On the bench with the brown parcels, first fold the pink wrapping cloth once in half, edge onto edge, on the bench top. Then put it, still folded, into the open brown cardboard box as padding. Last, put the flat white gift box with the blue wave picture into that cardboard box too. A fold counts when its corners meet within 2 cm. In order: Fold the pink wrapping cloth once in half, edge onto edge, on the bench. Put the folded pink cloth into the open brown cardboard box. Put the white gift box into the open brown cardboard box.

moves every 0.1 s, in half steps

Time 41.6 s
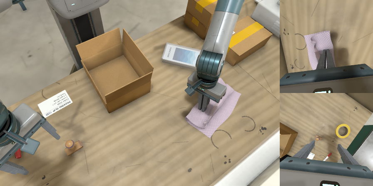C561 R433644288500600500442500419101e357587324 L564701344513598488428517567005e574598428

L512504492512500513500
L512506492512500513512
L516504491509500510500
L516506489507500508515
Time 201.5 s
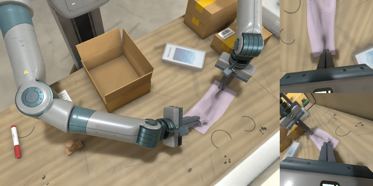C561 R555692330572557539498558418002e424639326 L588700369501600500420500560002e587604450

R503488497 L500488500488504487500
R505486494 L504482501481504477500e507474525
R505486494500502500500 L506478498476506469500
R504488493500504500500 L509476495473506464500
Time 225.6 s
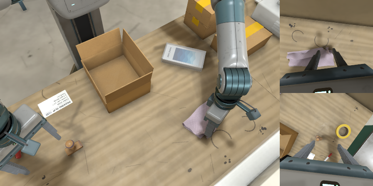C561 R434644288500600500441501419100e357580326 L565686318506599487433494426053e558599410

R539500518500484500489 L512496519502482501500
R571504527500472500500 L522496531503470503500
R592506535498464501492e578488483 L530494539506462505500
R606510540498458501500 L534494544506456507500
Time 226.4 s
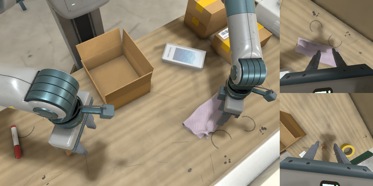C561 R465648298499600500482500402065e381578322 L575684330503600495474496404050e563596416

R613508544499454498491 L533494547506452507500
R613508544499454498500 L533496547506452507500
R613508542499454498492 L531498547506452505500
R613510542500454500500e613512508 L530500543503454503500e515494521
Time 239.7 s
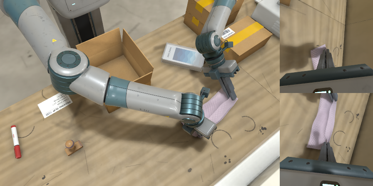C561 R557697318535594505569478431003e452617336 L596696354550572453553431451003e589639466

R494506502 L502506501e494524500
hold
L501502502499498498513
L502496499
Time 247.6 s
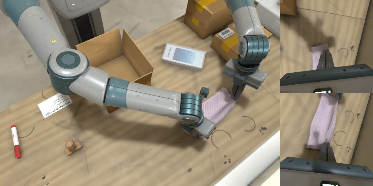C561 R557698319535594505569478431003e452618336 L596693353513598488572482433002e585629447

L499504504
L498510507
L497516509
L497516509
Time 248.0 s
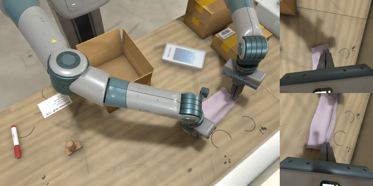C561 R557698319535594505569478431003e452618336 L595695354513598488572482433002e585630448

L495516510
L492514509
L490512509
L490510509
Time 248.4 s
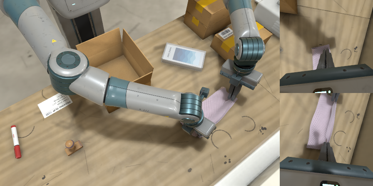C561 R557698319535594505569478431003e452618336 L594697355513598487572482433002e585631449

hold
R496500501 L495508506502500499513
hold
hold
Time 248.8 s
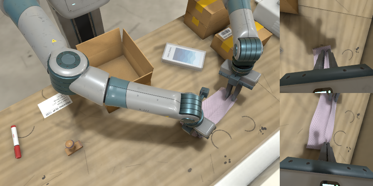C561 R557698319535594505569478431003e452618336 L594698356513598488572482433015e585632450

L496496501
L496490501500500500500
L496480501
L496470501
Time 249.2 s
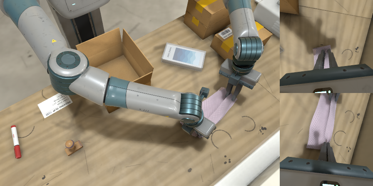C561 R557698319535594505569478431003e452618336 L594697356513598488572482433015e586632450

L496460501
L496454501
L496452501
L496454501
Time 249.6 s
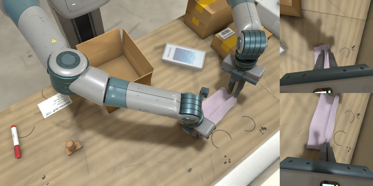C561 R557698319535594505569478431003e452618336 L594690356513598488572482433015e586628450

L497468503
L498482501
hold
hold
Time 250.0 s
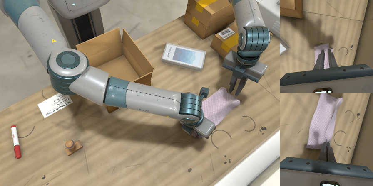C561 R557698319535594505569478431003e452618336 L594687356513598488572482433015e586626450

hold
L497498497502506501505
L500498492505514503514
L502498487507524504500
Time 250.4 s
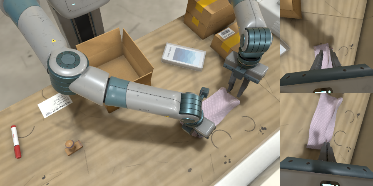C561 R557698319535594505569478431003e452618336 L594687355511599489569484430029e586626448

L503498482510530505510
L504500480512536507500
L504500478512538507500
L504506478512538507500
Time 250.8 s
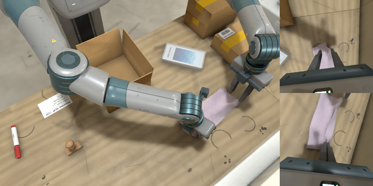C561 R557698319535594505569478431003e452618336 L595687352505600495553493416039e583625441

L504512480511538507500
L504518484510532505500
L503518491506526505503
L500522494502516501500
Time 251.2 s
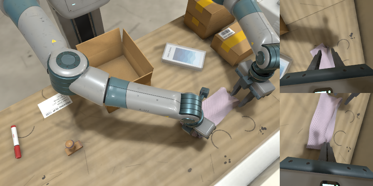C561 R557698319535594505569478431003e452618336 L596690349500600500537499407042e578624433

L499526498
L498530499
L498530501
L498520501500500500500
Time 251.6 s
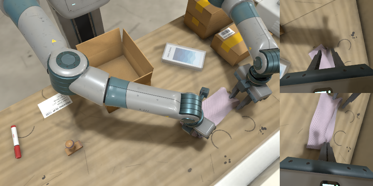C561 R557698319535594505569478431003e452618336 L596696349500600500535500406042e577627433

hold
hold
L496498501500500500486
hold
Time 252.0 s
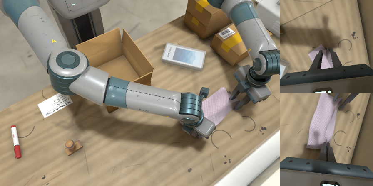C561 R557698319535594505569478431003e452618336 L596697349500600500535500406029e577628432

hold
hold
L498496501500500500487
hold
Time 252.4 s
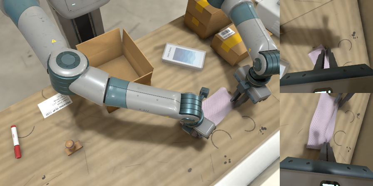C561 R557698319535594505569478431003e452618336 L596697349500600500535500406015e577628432

hold
hold
L496498501499500498492
L496498501499500498492
L496498501500500500495
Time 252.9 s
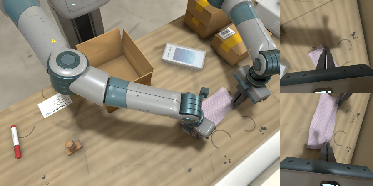C561 R557698319535594505569478431003e452618336 L596697349500600500535500406005e577628432

hold
hold
hold
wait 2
L497492503499492496500
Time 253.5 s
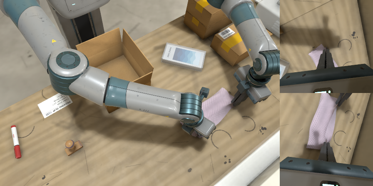C561 R557698319535594505569478431003e452618336 L596697349500600500535500406002e577627432

L497486505496484495500
L497478509492474494500
L495478512489468493500
L492482517488462493500
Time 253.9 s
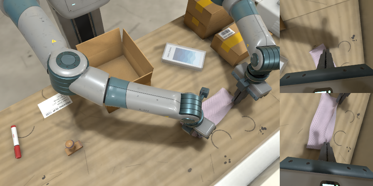C561 R557698319535594505569478431003e452618336 L596694350503600496546495411002e580627437

L493490519487460491500
L494494521488460493500e520504540
L494496521488462493500
L495496518490468495500
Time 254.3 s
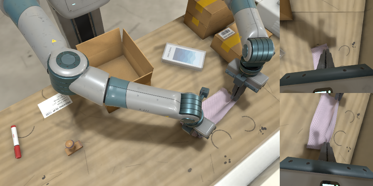C561 R557698319535594505569478431003e452618336 L595693353510599490565486425002e584628445

L496498514493476496500
hold
hold
hold
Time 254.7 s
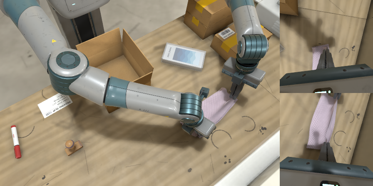C561 R557698319535594505569478431003e452618336 L595693354512598488572482433002e585628448

hold
L496500501
L493502498
L491508498
L493510498
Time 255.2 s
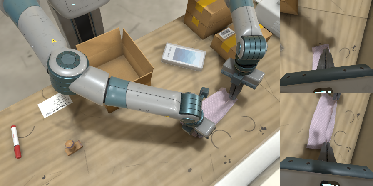C561 R557698319535594505569478431003e452618336 L594694354513598488572483433002e585629448

L492514500
L492514502
L494510502
hold
